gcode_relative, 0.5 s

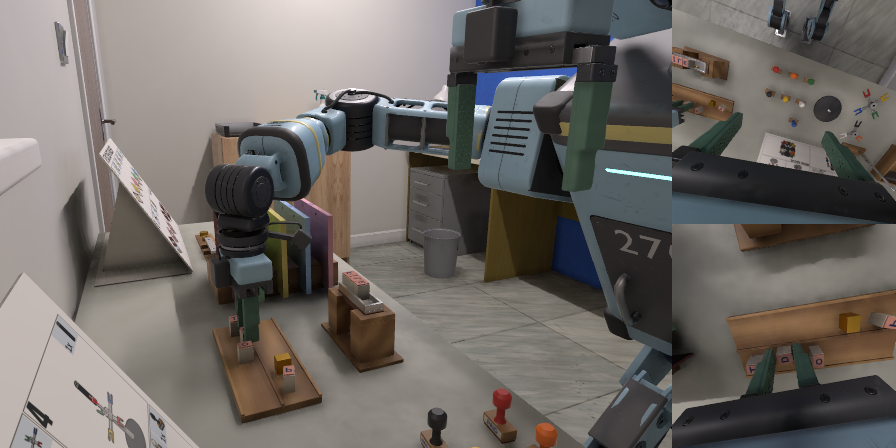R 561 -352 36, 0 -1 -100, 2 100 -1, 25. L 432 -6 312, 0 0 -100, 0 100 0, 110. Base. Camera 735 265 365, -45 -86 -26, -89 46 -1

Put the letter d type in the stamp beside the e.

T1 G91 G1 X0.3 Y0.0 Z11.0 A0.0 B0.0 C0.0 S0.0
